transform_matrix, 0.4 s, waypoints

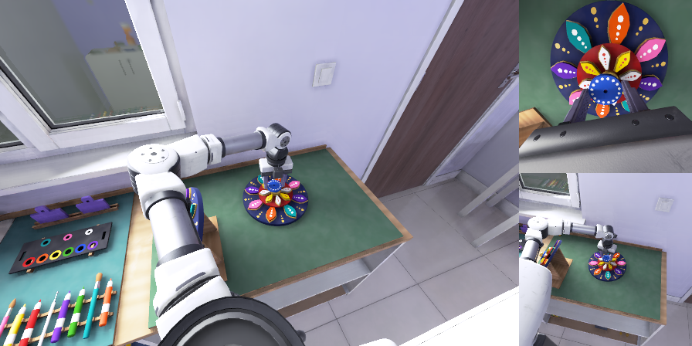R 730 -245 850, 1 0 -100, -15 -99 0, 57. Base. Camera 247 -25 1439, 67 -22 -71, -31 -95 0
matrix: 0.989 -0.149 0.005 0.730 -0.149 -0.989 -0.003 -0.245 0.006 0.002 -1.000 0.850; gripper: 0.057
base: 0.000 0.000 0.000

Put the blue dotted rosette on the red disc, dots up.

matrix: 0.989 -0.150 0.006 0.730 -0.150 -0.989 -0.002 -0.250 0.006 0.002 -1.000 0.848; gripper: 0.043
